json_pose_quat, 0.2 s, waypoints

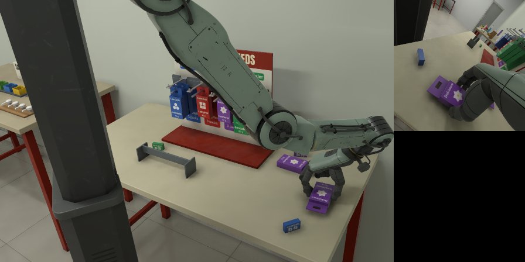R 532 76 788, 0 0 -100, -65 76 0, 52, tips 19 19 149, 31 91 150, 8 91 150, -13 51 68. Base. Camera -78 -659 1522, 26 84 -47, 94 -34 -9
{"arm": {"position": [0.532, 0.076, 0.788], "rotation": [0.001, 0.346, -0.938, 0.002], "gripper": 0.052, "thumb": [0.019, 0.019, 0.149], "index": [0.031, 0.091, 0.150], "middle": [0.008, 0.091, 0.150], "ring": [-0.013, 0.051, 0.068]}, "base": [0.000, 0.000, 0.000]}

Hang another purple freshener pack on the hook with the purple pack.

{"arm": {"position": [0.533, 0.076, 0.807], "rotation": [-0.005, 0.346, -0.938, 0.002], "gripper": 0.038, "thumb": [0.020, 0.035, 0.147], "index": [0.030, 0.083, 0.149], "middle": [0.007, 0.084, 0.148]}}
